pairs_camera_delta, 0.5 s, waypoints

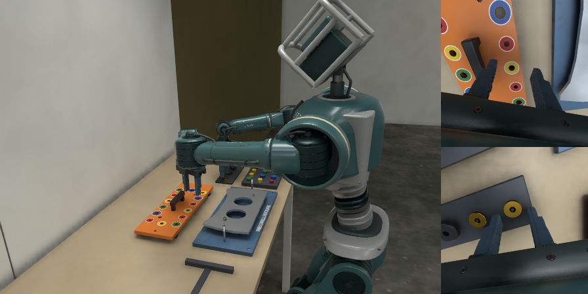R 17 115 1635, 3 95 32, -42 30 -86, 38. L -105 159 1351, 4 94 33, 75 19 -64, 49. Base. Camera 699, -4 -94 -34

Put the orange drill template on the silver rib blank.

R: position x=+0 y=+0 z=+0 | L: position x=-52 y=-7 z=+11 rotation rx=-0.7 ry=-18.8 rz=-6.6 | base forward=+0 left=+0 turn_left=+0.0
